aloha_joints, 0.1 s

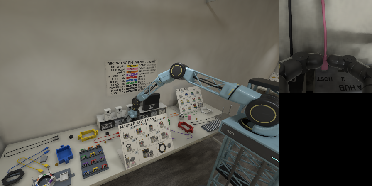R joints 76 75 16 67 -25 30 -57, 410 -799 826, 11 -17 -98, 99 8 10, 6, tips 0 -16 158, 30 95 176, 0 13 160, -30 95 176. Torso joints 690. Base. Camera 896 220 1636, -44 -81 -39, -88 46 5
[1.322, 1.311, 0.278, 1.165, -0.430, 0.516, -0.987, 0.04, 0.000, -0.016, 0.158, 0.030, 0.095, 0.176, 0.000, 0.013, 0.160, -0.030, 0.095, 0.176, 0.690, 0.000, 0.000, 0.000]

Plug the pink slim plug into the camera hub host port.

[1.323, 1.312, 0.278, 1.162, -0.430, 0.517, -0.988, 0.00, 0.000, -0.012, 0.156, 0.030, 0.095, 0.176, 0.000, 0.008, 0.157, -0.030, 0.095, 0.176, 0.690, 0.000, 0.000, 0.000]
